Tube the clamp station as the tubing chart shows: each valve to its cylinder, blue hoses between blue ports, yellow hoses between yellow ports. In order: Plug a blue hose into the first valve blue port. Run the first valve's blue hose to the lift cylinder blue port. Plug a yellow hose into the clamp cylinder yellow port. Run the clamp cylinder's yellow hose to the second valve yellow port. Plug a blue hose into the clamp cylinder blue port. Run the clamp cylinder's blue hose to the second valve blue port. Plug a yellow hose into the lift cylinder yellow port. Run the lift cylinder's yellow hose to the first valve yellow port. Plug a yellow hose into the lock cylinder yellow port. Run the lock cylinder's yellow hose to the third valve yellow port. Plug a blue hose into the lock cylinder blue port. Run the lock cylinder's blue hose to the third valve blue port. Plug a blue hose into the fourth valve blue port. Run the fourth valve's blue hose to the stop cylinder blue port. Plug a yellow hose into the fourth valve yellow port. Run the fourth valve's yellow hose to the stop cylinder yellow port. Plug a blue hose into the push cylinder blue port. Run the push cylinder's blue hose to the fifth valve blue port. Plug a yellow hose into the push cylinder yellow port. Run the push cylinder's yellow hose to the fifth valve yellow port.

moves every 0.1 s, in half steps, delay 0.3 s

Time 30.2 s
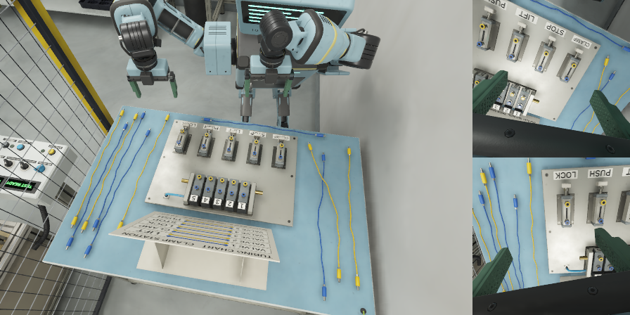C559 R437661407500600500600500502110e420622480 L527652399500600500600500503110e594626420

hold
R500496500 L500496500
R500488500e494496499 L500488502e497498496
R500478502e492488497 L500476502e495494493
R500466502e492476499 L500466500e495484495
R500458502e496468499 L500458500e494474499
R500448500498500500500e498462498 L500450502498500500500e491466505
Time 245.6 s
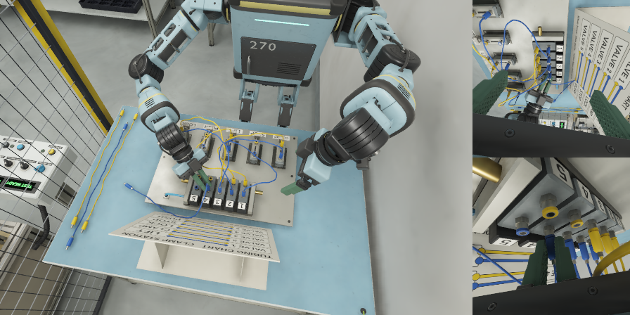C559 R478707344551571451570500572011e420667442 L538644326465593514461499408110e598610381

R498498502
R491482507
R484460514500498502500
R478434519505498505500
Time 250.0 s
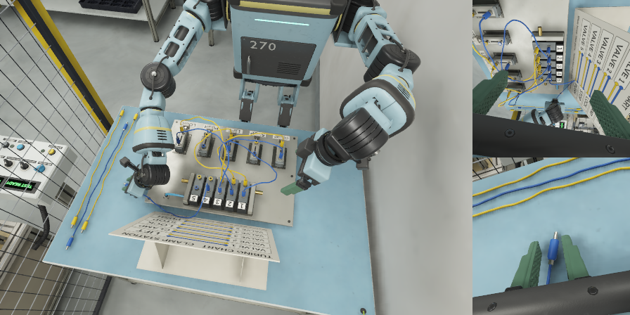C559 R401724353431571515522500598028e439654415 L538644326465593514461499408110e598610381

hold
hold
R500504500500500500472
hold
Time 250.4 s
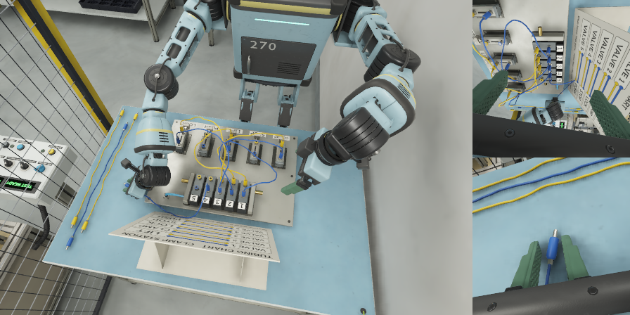C559 R401725353431571515521500598028e440655415 L538644326465593514461499408110e598610381

hold
hold
hold
hold
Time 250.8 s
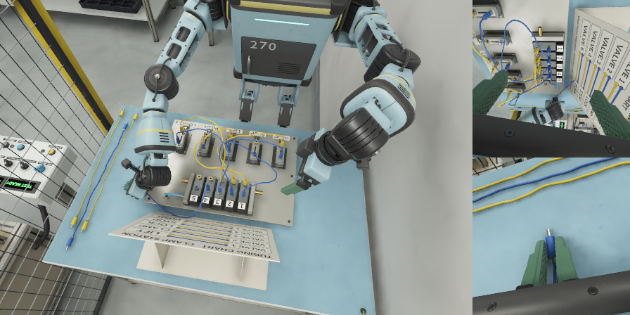C559 R401725353431571515521500598012e441655415 L538644326465593514461499408110e598610381

hold
R498496500
R500486500
R502464500499500496500
R506444501499500494500
R513426506498502488500
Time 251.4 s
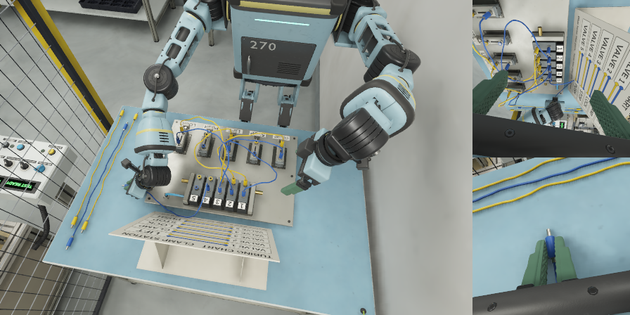C559 R401725353431571515521500598011e440655415 L538644326465593514461499408110e598610381

R523414509497502480500e443444524
R534408512495502476500e443442526
R542406515495504474500e453448526
R549410518497504474500e461458525
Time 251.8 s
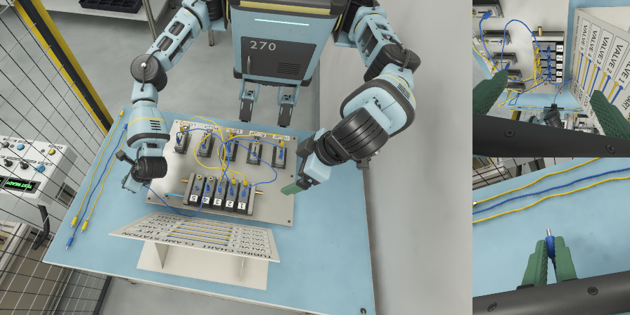C559 R403712353436575514521500598011e432649418 L538644326465593514461499408110e598610381

R553406517495502474500e467460523
R557410521497502474500e474466520
R559408520495504474500e480466517
R563416522495504474500e484460514
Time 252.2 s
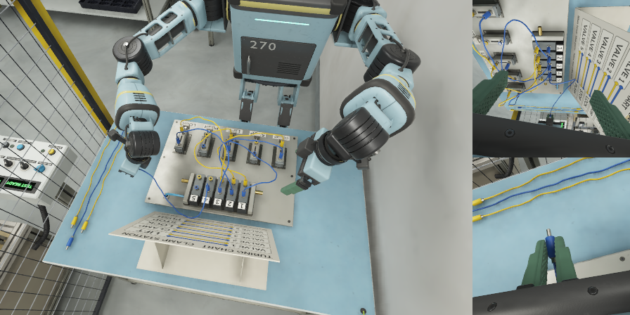C559 R413692357451586511523501597011e421637424 L538644326465593514461499408110e598610381

R568420523494502472500e484446514
R578430526494502472500e486440514
R591444530494502472500e488452516
R599462533496502470500e493476509
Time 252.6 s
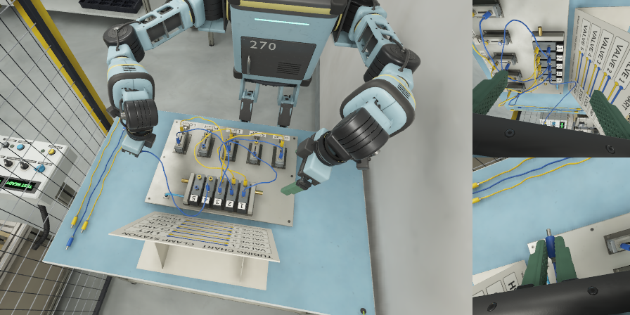C559 R426673361467594507524501597011e416629428 L538644326465593514461499408110e598610381

R605474535496504470500
R610488536494504471500
R610492536492502469500
R610494536494502469500
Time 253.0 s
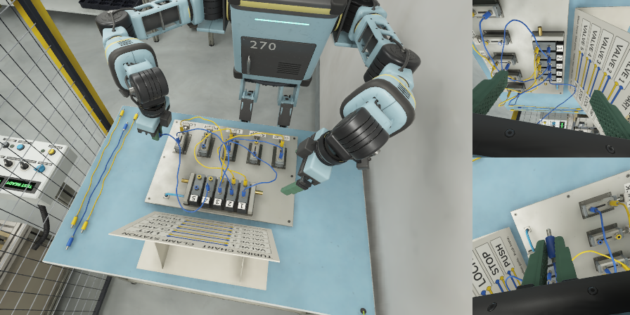C559 R445662368487599503525500597011e413620431 L538644326465593514461499408110e598610381

R612496536494502471500e502508498
R612496536492502471500e503508496
R612496538492502471500e505520493
R612496538494502469500
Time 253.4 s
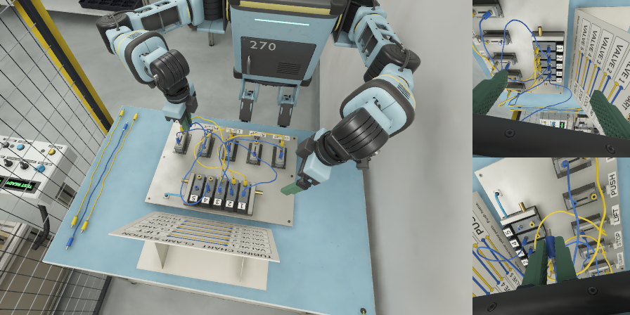C559 R468660376508600497527500596011e412622432 L538644326465593514461499408110e598610381

R610496538494502469500
R610504536492502471500
R608512536492502471500
R599530533492502471500
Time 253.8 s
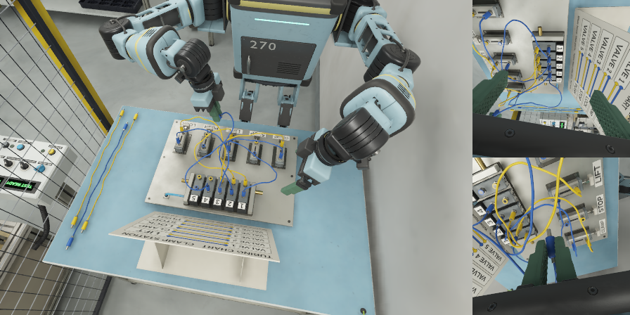C559 R491659383528596491528500596011e414625430 L538644326465593514461499408110e598610381

R585550529492502471500
R565574522492502471500
R546590516492502473500e493572527
R528600510493502475500e487572540
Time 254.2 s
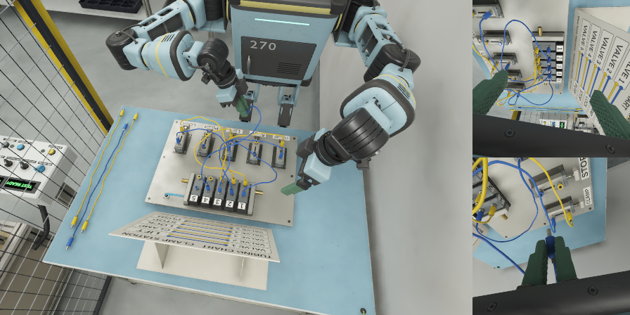C559 R513664391546587485530500595011e417632427 L538644326465593514461499408110e598610381

R517602504493502477500e488570548
R507596489494502483500e495558539
R498584472495502491500
R493560459
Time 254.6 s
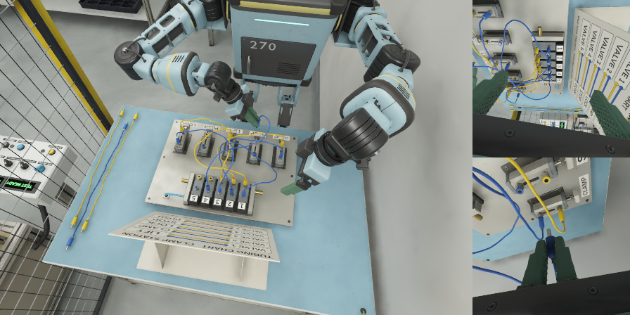C559 R522683394562576480531500595011e417647431 L538644326465593514461499408110e598610381

R492532453
R493514463
R497506478
R499502490
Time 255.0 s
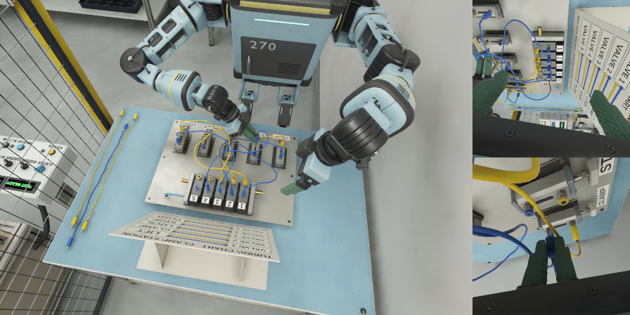C559 R522697387566571478532500595011e417656437 L538644326465593514461499408110e598610381

hold
hold
R500500500
hold
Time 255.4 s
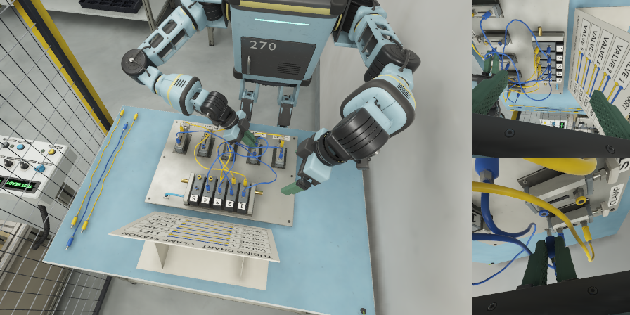C559 R521699383566571478532500595011e418656435 L538644326465593514461499408110e598610381

hold
R500500500500500498500
hold
R500502500
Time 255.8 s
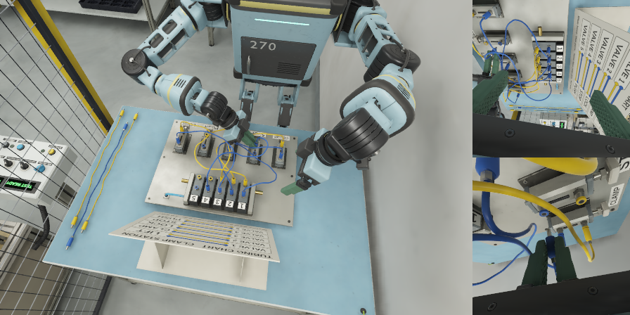C559 R521699383566571477532500595011e418656435 L538644326465593514461499408110e598610381

R500514498
R499526496
R499526496
R500518498
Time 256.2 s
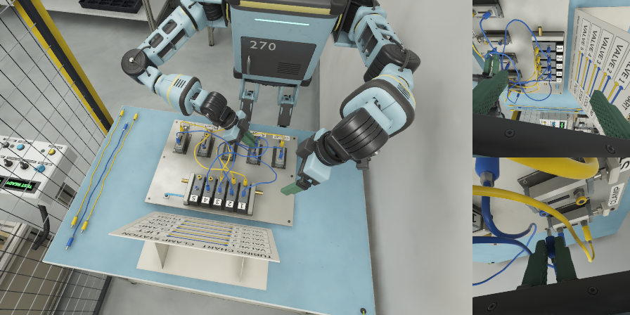C559 R521699383567571477532500595011e418656435 L538644326465593514461499408110e598610381

R500514500
R500514500
R498514500
R498512500
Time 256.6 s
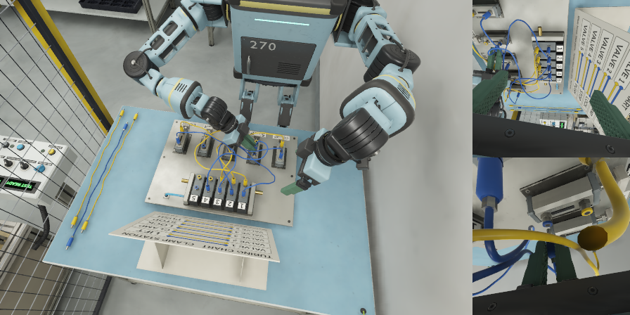C559 R521704382567571477532500595011e419658436 L538644326465593514461499408110e598610381

R498514500
hold
hold
hold
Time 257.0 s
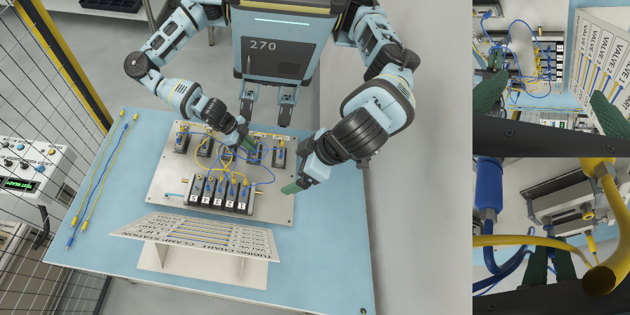C559 R521705382568570477532501595011e419659436 L538644326465593514461499408110e598610381

R498504500
R500496500
R502494500
R504496497
R502502498
R502508500
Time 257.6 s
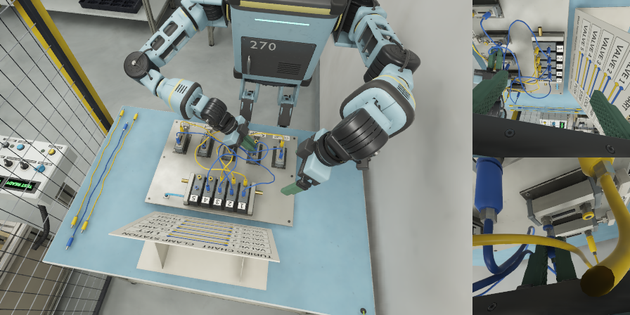C559 R521705382567571477532500595011e419659436 L538644326465593514461500408110e598610381

R500510500
R500512500
R500514500
hold
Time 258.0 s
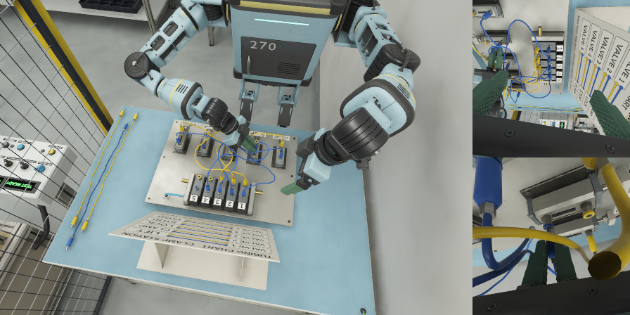C559 R521705382567571477532500595011e420659436 L538644326465593514461499408110e598610381

hold
R500504500
R500494500
R500480500
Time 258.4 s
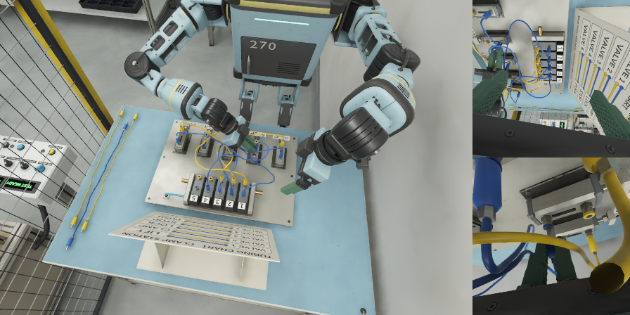C559 R521705382568570477532501595011e420660436 L538644326465593514461499408110e598610381

R500470500
R500480500e497484492
hold
hold
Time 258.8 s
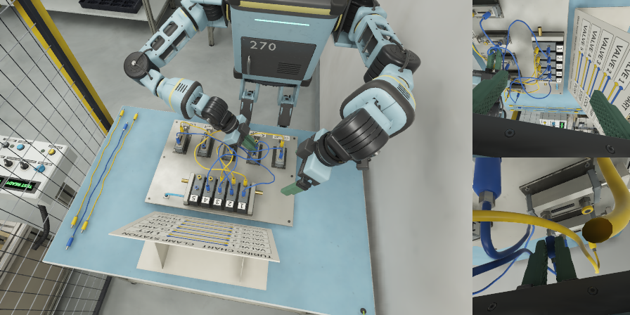C559 R521702382567571477532500595011e419659435 L538644325465593514461499408110e598610381

hold
hold
hold
R502506500
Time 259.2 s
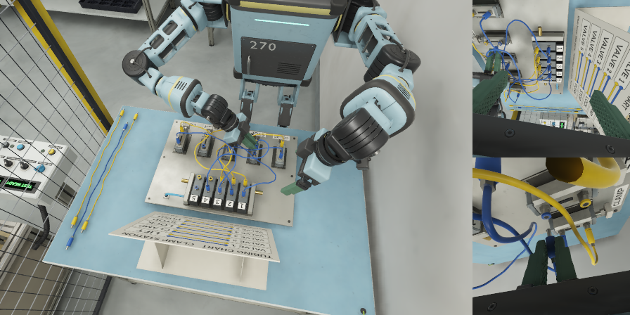C559 R521701382567571477532500595011e419657434 L538644326465593514461499408110e598610380

R502512500
R502516500
R502516500
R502514500
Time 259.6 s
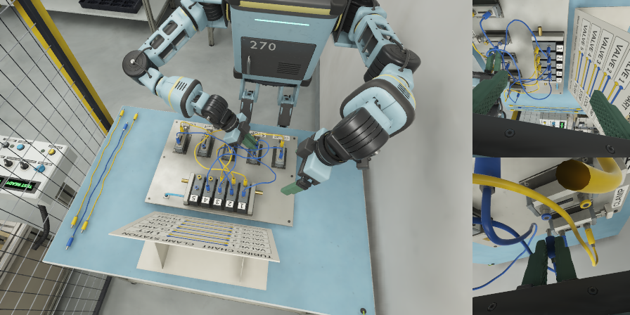C559 R522702382567571477532500595011e419657434 L538644326465593514461499408110e598610381

R500512500
R500512500
R500512500
R500514500
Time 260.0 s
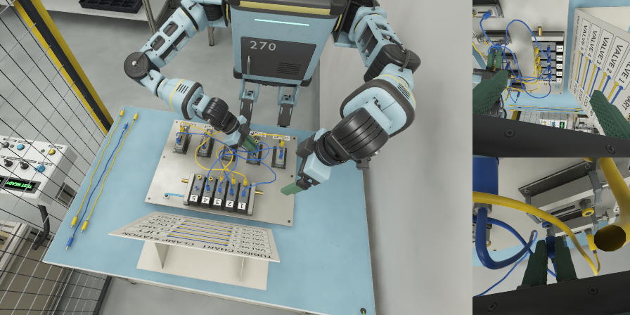C559 R522705382567571477532500595011e420659435 L538644326465593514461499408110e598610381

hold
hold
hold
R500504500
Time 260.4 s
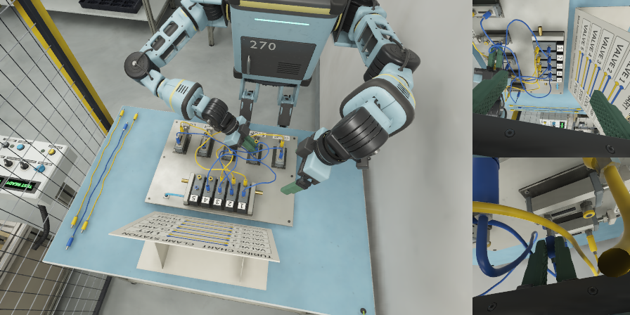C559 R522705382568570477532501595011e420659435 L538644326465593514461499408110e598610381

R498496500
R494494501
R490496503
R490502503
R496508501
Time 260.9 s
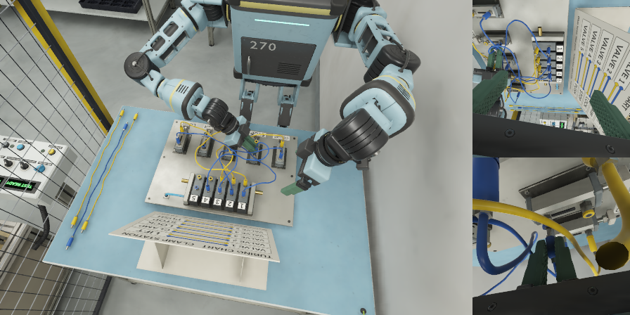C559 R522705382567571477532500595011e420659435 L538644325465593514461500408110e598610380

R500512500
R500512500
R498510500
hold
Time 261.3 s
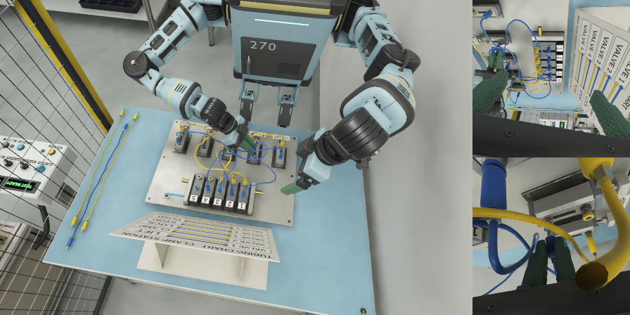C559 R520705382567571477532500595011e419659436 L538644326465593514461499408110e598610381

hold
R498510500
R498514500
R498518500
R498518500
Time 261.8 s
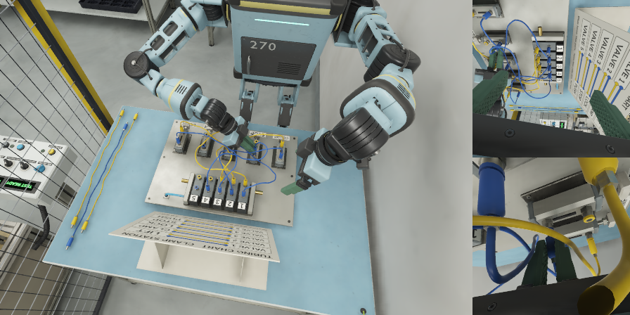C559 R520706382567570477532500595011e419659436 L538644326465593514461499408110e598610381

R498522500
R498526500
R498530500
R498530500
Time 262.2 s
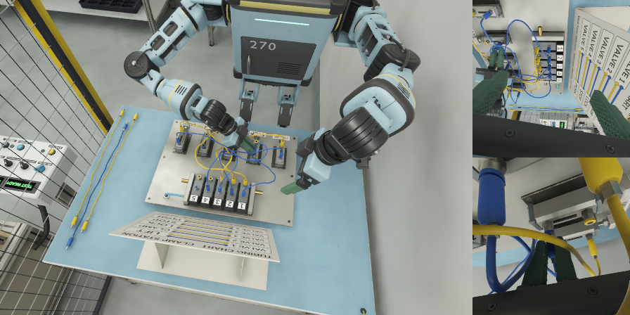C559 R520707382568570477532501595011e419660437 L538644326465593514461499408110e598610381

R498532502
R498536500
R500502498500500500500
hold
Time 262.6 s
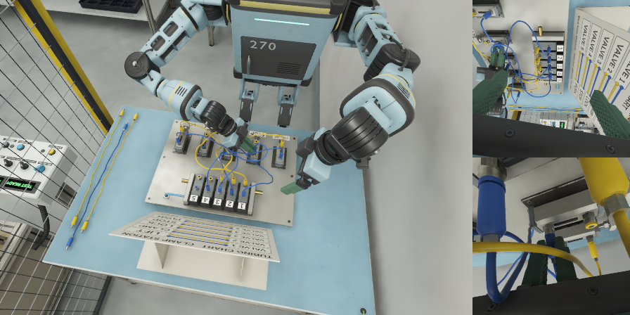C559 R520708382568569476532501595011e419660437 L538644326465593514461499408110e598610381

hold
hold
hold
hold
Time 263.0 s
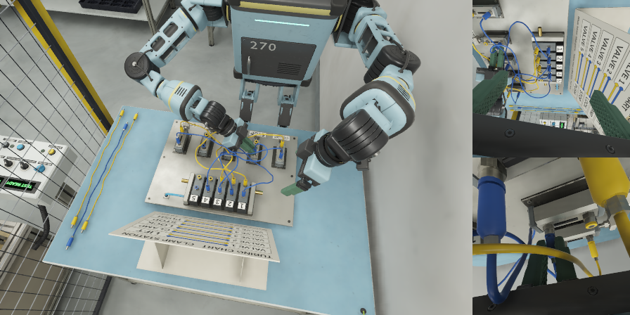C559 R520708382569569477531501595011e419661437 L538644325465593514461500408110e598610380

R500498498
R500496498
hold
hold
hold
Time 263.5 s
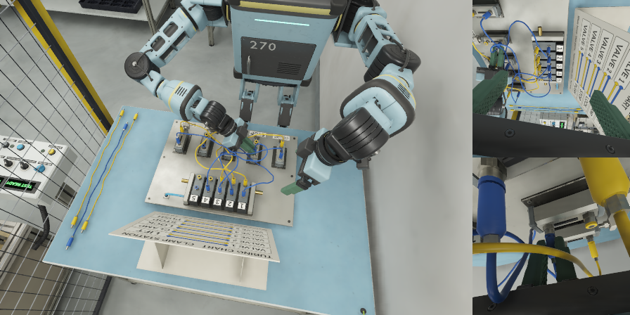C559 R520708382568569477532501595011e419661437 L538644326465593514461499408110e598610381

L500502500
R500500500500500500500
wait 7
R500500500500500500517
hold
hold
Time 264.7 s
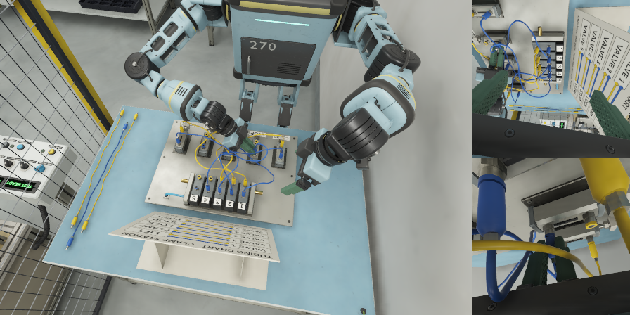C559 R520708382568569477531501595011e419660437 L538644326465593514461499408110e598610381

hold
R498498500
R490482501500500498500
R482462504
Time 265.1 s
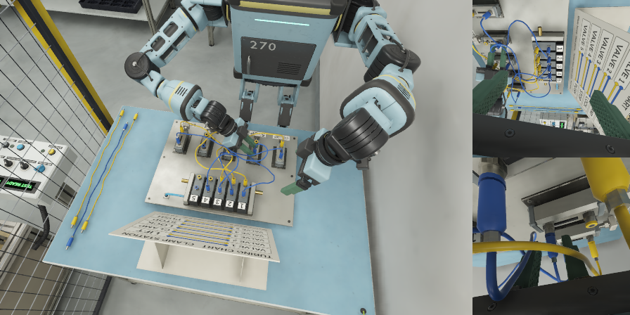C559 R521708382568569477531501595028e419660437 L538644326465593514461499408110e598610381

R475438507501504504500
R471418508503508510500
R473406508506514515500
R475406507509520521500
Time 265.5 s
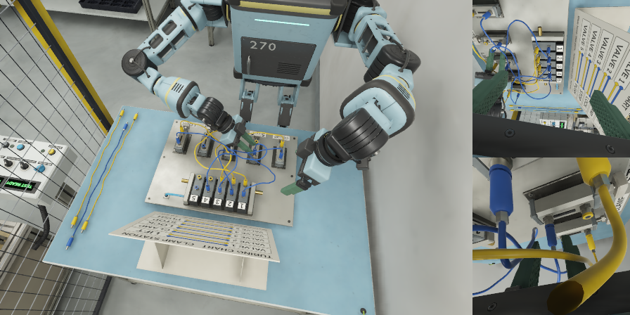C559 R518702383568569477532501595028e417658438 L538644326465593514461499408110e598610380

R465414509511524525500
R453426512513524524500e492436485
R436444519515526524500
R423460524515526524500
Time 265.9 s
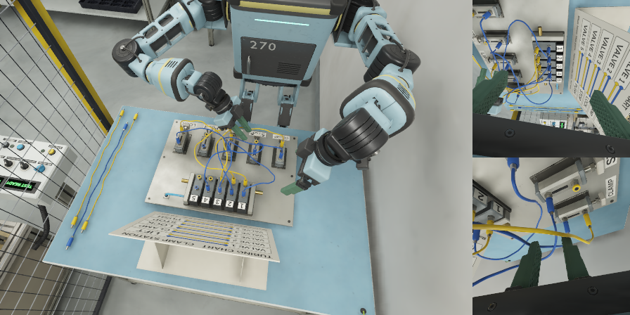C559 R512683385556578472543501590028e413648437 L538644326465593514461499408110e598610381

R413474526517524524500
R409484526519524522500
R409490526519524522500
R409492526521524521500
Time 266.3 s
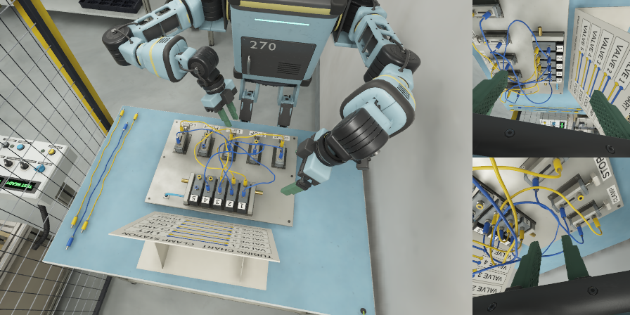C559 R497672389536589472559501581028e410636437 L538644326465593514461499408110e598610381

R407492526523524521500
R405494527523526519500
R405496527523526519500e479480541
R405498527524524517500e483482539
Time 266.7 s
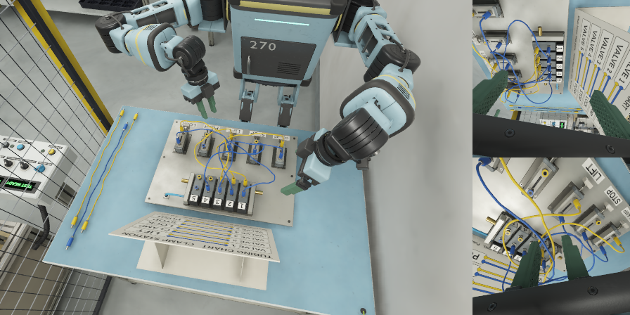C559 R478669395517597481573500569028e405630445 L538644326465593514461499408110e598610381

R405502527524524517500e485490538
R405510531524524515500e489496538
R407518532526524515500e489498536
R407524532526524513500
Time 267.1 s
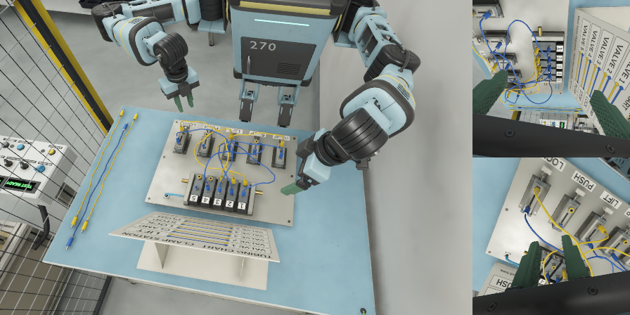C559 R457668401503600496584500554028e401627454 L538644326465593514461499408110e598610380

R407526530526524513500
R407530532528524510500
R410534534528526510500
R410536534527524509500
